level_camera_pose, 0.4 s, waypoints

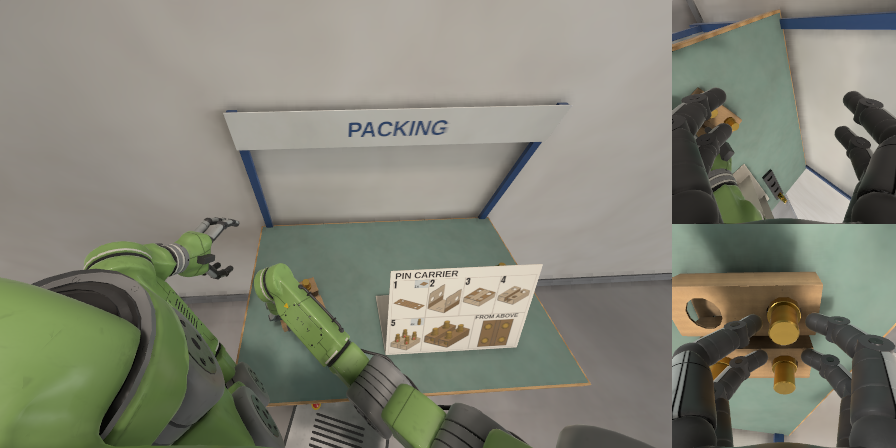R -154 764 280, -5 99 13, -92 0 -40, 37, tips 18 -26 147, 18 27 147, -18 24 146, -18 -24 146. L -283 504 346, 17 71 69, 17 -71 68, 103, tips 19 60 147, 18 -59 147, -18 -59 146, -18 59 146. Base. Head 14 50. Camera 835, 0 77 64, 100 0 0
R461691320495599513408500460037t500500500i500500500m500500500r500500500 L429626336517571569517429568103t500500500i500500500m500500500r500500500 B500500500 E500500

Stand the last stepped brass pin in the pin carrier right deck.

R462689320495599513408500460037t500499500m500502501r500498501 L429626336517571568517430569103m500499500 B501500500
